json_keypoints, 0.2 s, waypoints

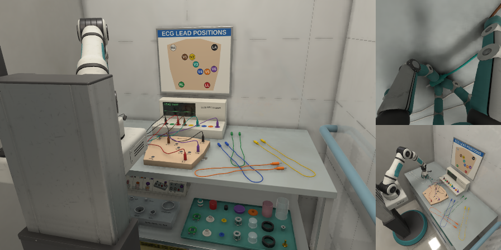R 560 261 -2, 1 0 -100, -97 -26 -1, 10, tips 0 -12 129, 112 -36 130, 7 11 130, -8 11 130, -108 -35 133. Base. Camera -583 -430 570, 91 22 -35, 23 -97 -3
{"arm": {"points": [559.1, 260.3, 118.1, 574.2, 264.6, -1.8, 545.5, 256.9, -2.0], "thumb": [0.0, -12.4, 129.2], "index": [112.1, -35.7, 129.9], "middle": [6.7, 11.0, 130.3], "ring": [-7.5, 11.1, 129.8], "little": [-108.2, -34.7, 133.5]}, "base": [0.0, 0.0, 0.000]}

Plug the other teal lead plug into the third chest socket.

{"arm": {"points": [558.8, 259.8, 115.1, 567.9, 262.7, -4.9, 548.6, 257.5, -4.9], "thumb": [0.0, -5.0, 124.5], "index": [107.2, -34.5, 134.9], "middle": [3.3, 4.9, 125.3], "ring": [-3.5, 4.1, 125.7], "little": [-102.8, -33.1, 137.7]}, "base": [-0.1, 0.0, 0.000]}
